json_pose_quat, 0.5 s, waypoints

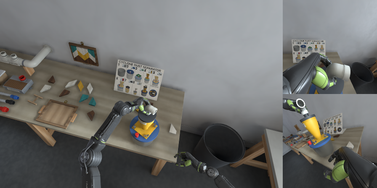R 412 -235 165, -3 85 -53, 100 5 1, 17, tips 15 24 124, 15 70 125, 6 44 74, -10 41 66, -22 40 59. L 652 -26 407, -8 -67 -73, -99 13 -1, 34, tips 16 -20 124, 24 -68 125, 7 -71 125, -10 -43 56, -22 -42 51. Base. Camera 81 88 1314, 60 -7 -80, -1 -100 7
{"right": {"position": [0.412, -0.235, 0.165], "rotation": [0.348, -0.604, -0.634, -0.336], "gripper": 0.017, "thumb": [0.015, 0.024, 0.124], "index": [0.015, 0.070, 0.125], "middle": [0.006, 0.044, 0.074], "ring": [-0.010, 0.041, 0.066], "little": [-0.022, 0.040, 0.059]}, "left": {"position": [0.652, -0.026, 0.407], "rotation": [0.272, 0.613, -0.701, 0.242], "gripper": 0.034, "thumb": [0.016, -0.020, 0.124], "index": [0.024, -0.068, 0.125], "middle": [0.007, -0.071, 0.125], "ring": [-0.010, -0.043, 0.056], "little": [-0.022, -0.042, 0.051]}, "base": [0.000, 0.000, 0.000]}

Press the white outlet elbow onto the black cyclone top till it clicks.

{"right": {"ring": [-0.010, 0.041, 0.065], "little": [-0.021, 0.040, 0.059]}, "left": {"position": [0.652, -0.026, 0.395], "rotation": [0.273, 0.613, -0.701, 0.242], "gripper": 0.019, "thumb": [0.020, -0.056, 0.112], "index": [0.021, -0.051, 0.119], "middle": [0.006, -0.054, 0.118], "little": [-0.021, -0.042, 0.051]}}
